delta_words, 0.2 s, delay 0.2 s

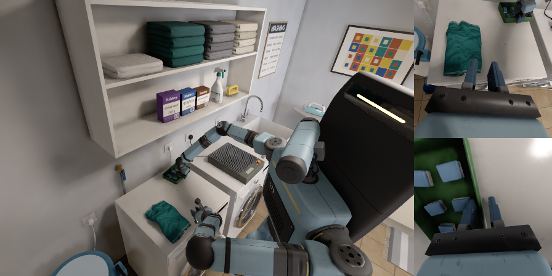R -88 1171 1234, 13 97 23, 87 0 -49, 24. L 14 1004 775, -56 50 66, 77 0 64, 24. Camera 1203, 4 55 84, 100 -8 0

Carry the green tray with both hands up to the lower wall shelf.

R away 1 tipaway 0 close 6 L right 0
